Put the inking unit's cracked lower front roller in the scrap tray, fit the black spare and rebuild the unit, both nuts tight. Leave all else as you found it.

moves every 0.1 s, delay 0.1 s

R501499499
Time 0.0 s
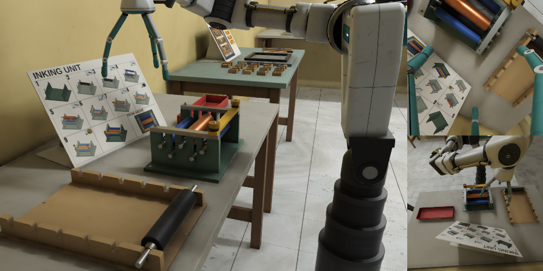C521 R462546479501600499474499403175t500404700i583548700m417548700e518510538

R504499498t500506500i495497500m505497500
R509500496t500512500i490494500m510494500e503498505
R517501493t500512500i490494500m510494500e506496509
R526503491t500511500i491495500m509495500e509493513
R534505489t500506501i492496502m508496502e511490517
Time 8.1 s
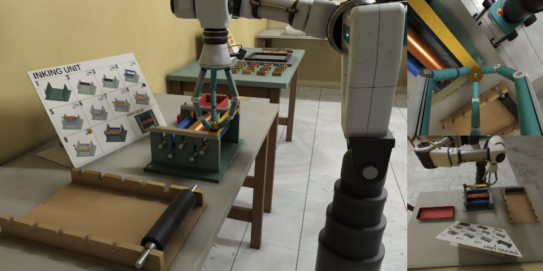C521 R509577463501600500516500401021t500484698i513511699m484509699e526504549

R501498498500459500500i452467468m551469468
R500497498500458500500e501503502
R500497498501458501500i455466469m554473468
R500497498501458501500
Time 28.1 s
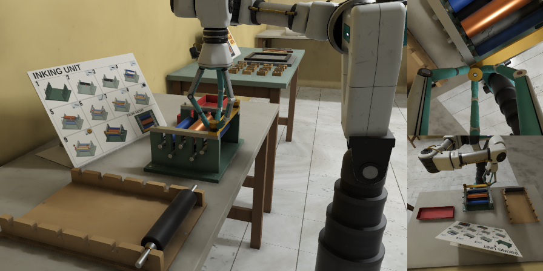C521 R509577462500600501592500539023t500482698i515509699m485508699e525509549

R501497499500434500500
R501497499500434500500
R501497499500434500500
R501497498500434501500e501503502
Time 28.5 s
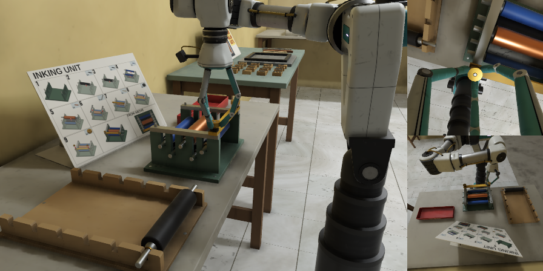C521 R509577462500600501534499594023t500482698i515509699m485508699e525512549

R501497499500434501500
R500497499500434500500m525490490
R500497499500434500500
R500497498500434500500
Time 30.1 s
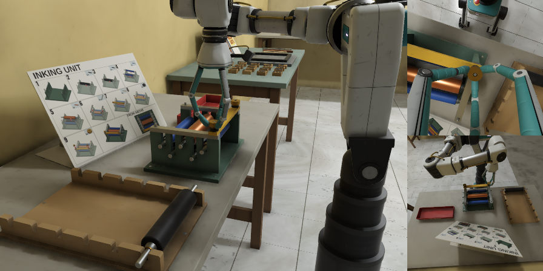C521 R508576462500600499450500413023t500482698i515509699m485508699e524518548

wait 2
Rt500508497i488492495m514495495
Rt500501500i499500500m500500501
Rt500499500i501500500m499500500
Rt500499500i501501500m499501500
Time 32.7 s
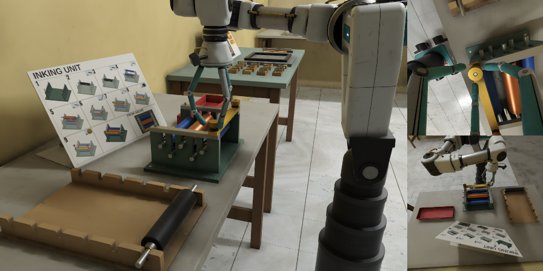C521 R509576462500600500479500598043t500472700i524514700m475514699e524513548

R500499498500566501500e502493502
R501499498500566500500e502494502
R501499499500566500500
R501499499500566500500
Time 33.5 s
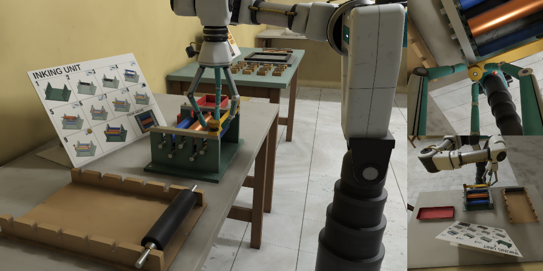C521 R509576462500600501599500514043t500472700i524514700m475514699e525508549

R501500499500566500500e503492502
R501500499500566500500
R500500499500566500500
R501499499500566500500
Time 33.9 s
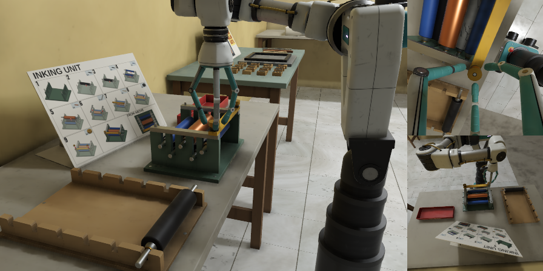C521 R509576462500600500577500436043t500472700i524514700m475514699e526505549

R501499499500566500500
R501499499500566500500
R501499499500553500500
R501499498500531500500
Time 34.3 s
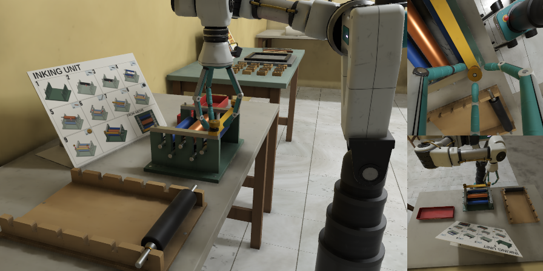C521 R509576462500600500509500400043t500472700i524514700m475514699e526503549

hold
R500500498500503500500
hold
R501499499
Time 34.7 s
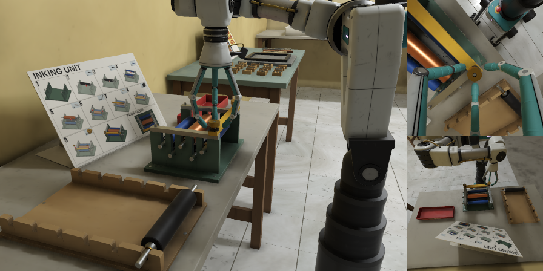C521 R509576462500600500498500400043t500472700i524514700m475514699e526502549

R501499499
Rt500506500i495497500m504498500
hold
Rt500506500m504498500
Rt500506500i495497500m504498500
Rt500506500m504498500
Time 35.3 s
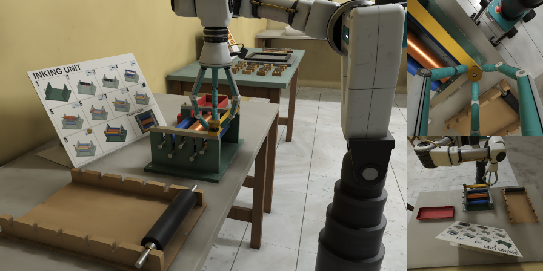C521 R509576462500600499498500400032t500479700i519511700m479512699e526502549

Rt500501500i496497500m504498500
Ri499500499m504498500
Rm504498500
R501499499500488500500t500510497i491495497m507496498e502499501
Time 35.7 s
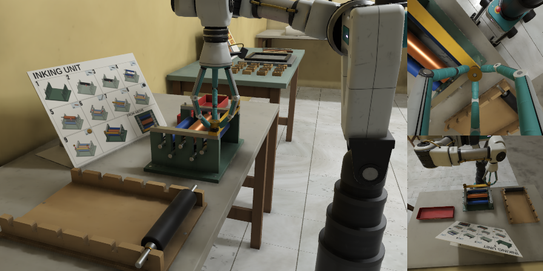C521 R509576462500600500498500400027t500480700i517510699m483510700e526502549

R501499499500466500500t500516495i483490495m513492495
R501499499500446500500i484490495
R500499498500437500500t500515495i484489494m517491493
R500498498501435500500t500517494i483488492m520490492
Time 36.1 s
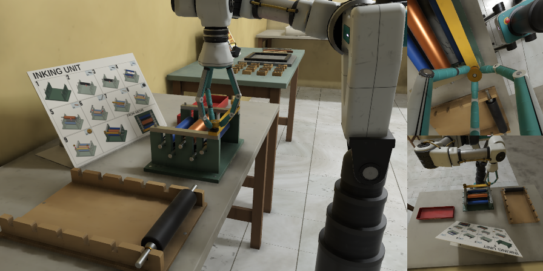C521 R509576462501600500551499414023t500482699i515509699m483509699e526504549

R500498498501434500500t500519493i480487491m522489491
R501498498500434500500t500520493i477486490m523487490e501507502
R501498498500434500500
R502498498500434500500
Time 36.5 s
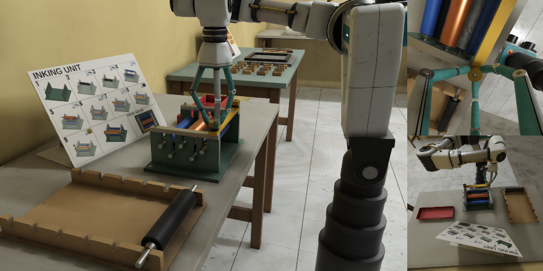C521 R509576463501600500598499478022t500483699i515508699m484509699e526507549

R502499498500434500500i477487490
R502498498500434500500
R502498497500434500500
R502498497500433500500e500505501
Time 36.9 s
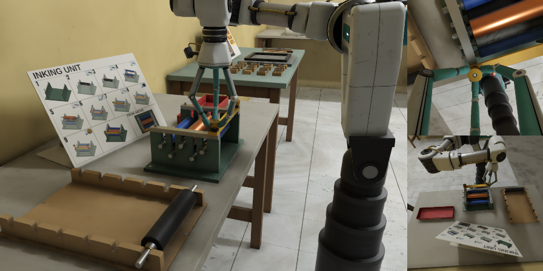C521 R509576463500600501582499557022t500483699i515508699m484509699e525510549

R501498498500433500500
R502497498500434500500
R502497498500434500500
R502498498500434500500
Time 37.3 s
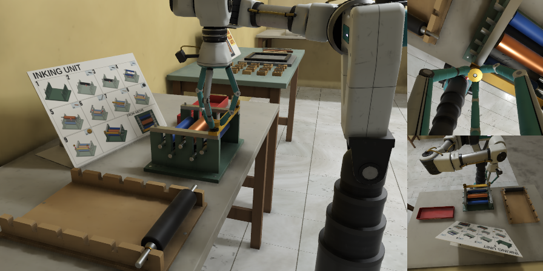C521 R508576462499600501514499599022t500483699i515508699m484510699e524512548

R502497498500434500500
R502497499500434500500i476487490m523485490e502504502
R502497499500434500500e502503502
R502497499500434500500e502503502
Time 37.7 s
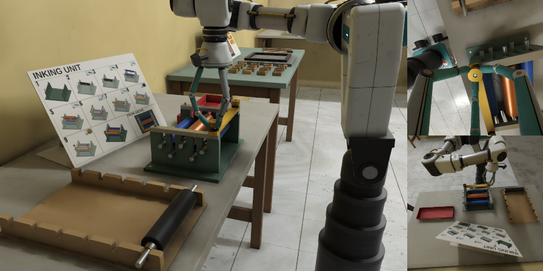C521 R509576462499600500437499577022t500483699i515508699m484510699e524514548

R501497499500434500500
R501497499500434500500
R501497500501434500500
R501497500501434500500
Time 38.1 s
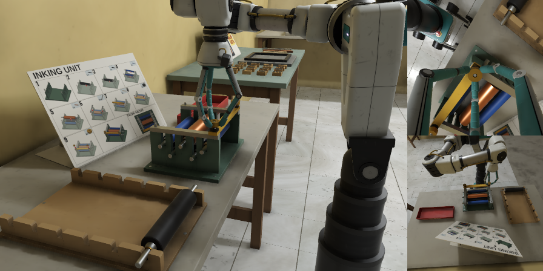C521 R509576462499600499400499496022t500483699i515508699m484509699e524516548

R501497499501434500500
R500497499500434500500
R500497499500434500500e501502502
R500497499500446500500
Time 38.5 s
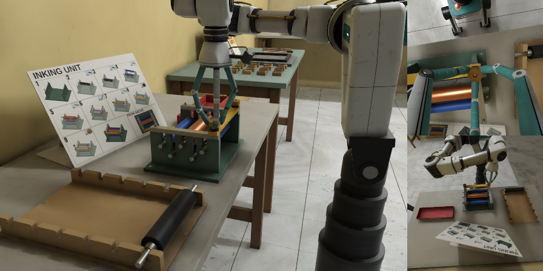C521 R509576462500600499428499431022t500483699i514508699m484509699e524518548

R500497499500468500500
hold
hold
R500497498
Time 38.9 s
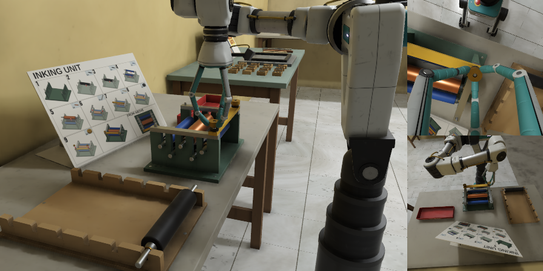C521 R509576462500600499450499413022t500483699i514508699m484509699e524518548

hold
Rt500510497i488493495m513493495
Rt500501500i500500501m500500501
Rt500499500i501501500m499500500
Rt500499500i501501500m499501500
Rt500499499i501501499m499501499
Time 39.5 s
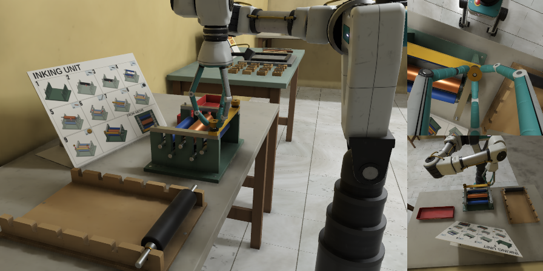C521 R509575462500600499450499413027t500480700i517509700m482510700e524518548

Rt500498499i502501499m498501499
Rt500492500i507504500m494504500
Rt500492500
Rt500495500
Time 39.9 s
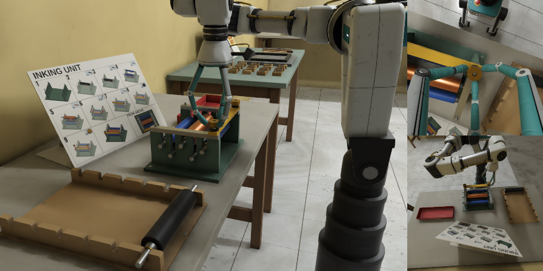C521 R509575462500600499450499413040t500473699i522513699m477513699e524518548

Rt500499500
R501499499501512500500i501501500
R501499498501534500500
R501499498500553500500
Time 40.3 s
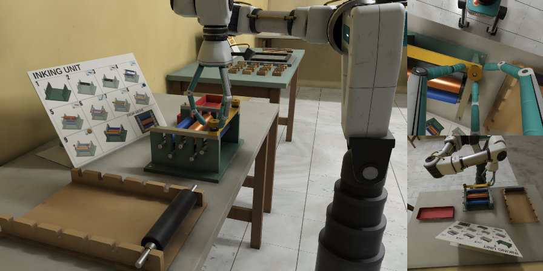C521 R509575462500600500437500422043t500472699i524514699m476514699e523517548

R500500498500563500500
R500500499500565500500
R500500499500566500500e503495504
R501499499500566501500
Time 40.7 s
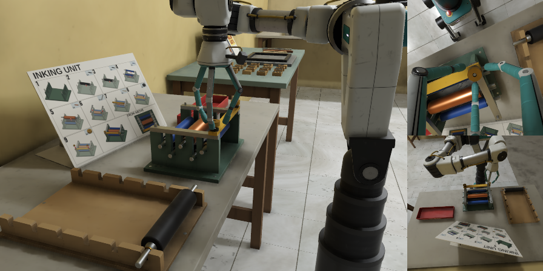C521 R509576462500600500400500491043t500472699i524514699m476514699e524516548

R502498499500566501500
R502499499500566500500
R501499499500566500500
R500500499500566500500
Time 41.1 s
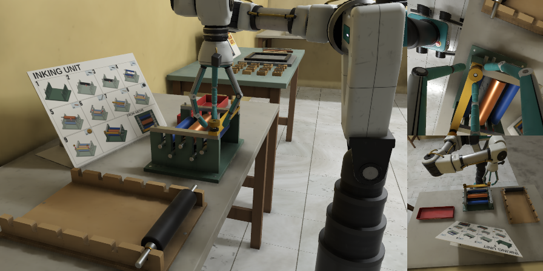C521 R509576462499600500426499567043t500472699i524514699m476514699e524514548

R500499499500566500500e503494503
R500499499500566500500e503493503
R500499499500566501500e503493503
R500500499500566501500e503495503
